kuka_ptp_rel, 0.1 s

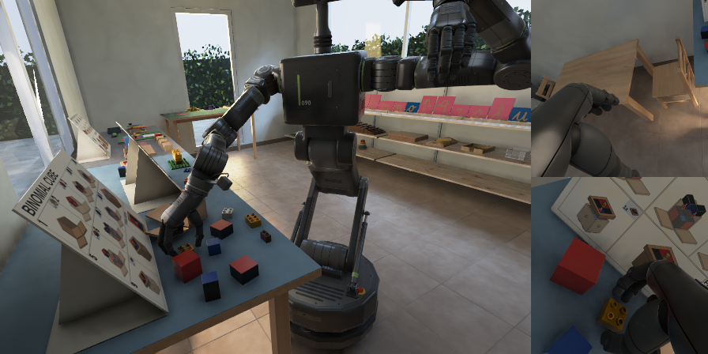R joints 61 13 -56 58 17 -74 65, 668 -153 763, 0 1 -100, 90 -44 0, 46, tips 15 16 124, 24 77 125, 6 77 125, -10 40 66, -21 39 59. L joints 87 77 -38 123 86 -102 42, 377 342 1127, 0 0 -100, -100 0 0, 96, tips 15 12 123, 21 -106 124, 4 -106 125, -13 -107 122, -28 -104 102. Torso joints 253. Base. Camera 1079 309 1146, -82 -45 -34, -46 89 -6

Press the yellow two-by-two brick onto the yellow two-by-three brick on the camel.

R: GRIP(43.7)
R: SET_thumb({thumb_x 0.0, thumb_y 2.9, thumb_z 0.1})
R: SET_index({index_x 0.0, index_y -2.7, index_z 0.1})
R: SET_middle({middle_x 0.0, middle_y -2.5, middle_z 0.0})
